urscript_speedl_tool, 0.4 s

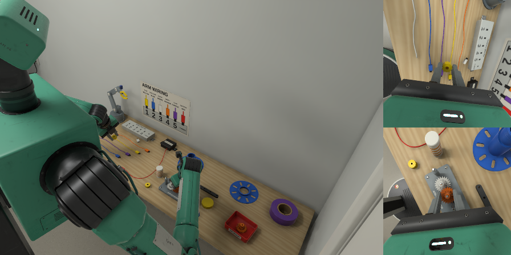R -16 917 810, -25 91 34, 80 -1 60, 30. L -369 861 1083, 16 92 37, 64 -38 67, 25. Base. Camera 970, 3 59 81, 100 -5 0

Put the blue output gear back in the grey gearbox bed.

speedl(in_tool([0.004, 0.000, -0.051, 0.00, 0.00, 0.00]), a=5) # right
rq_move(179) # right
speedl(in_tool([0.000, 0.000, 0.000, 0.00, 0.00, 0.00]), a=5) # left
rq_move(227) # left
set_base([0.000, 0.000, 0.000])
